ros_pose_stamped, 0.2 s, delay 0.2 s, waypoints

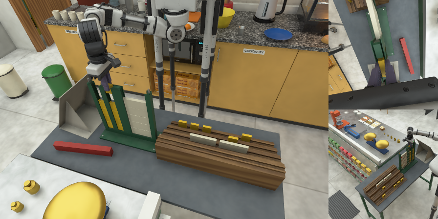R 709 -140 310, 0 0 -100, 100 0 0, 11. Base. Camera 1222 302 803, -65 -27 -71, -32 95 -6
pose: {position: {x: 0.7087, y: -0.1399, z: 0.3105}, orientation: {x: 0.707, y: 0.707, z: -0.001, w: 0.001}}
gripper: {position: 0.0108}
base: {forward: 0.0000, left: 0.0000, turn_left: 0.000}

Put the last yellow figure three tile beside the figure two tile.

pose: {position: {x: 0.7087, y: -0.1400, z: 0.3004}, orientation: {x: 0.704, y: 0.710, z: 0.003, w: 0.002}}
gripper: {position: 0.0001}
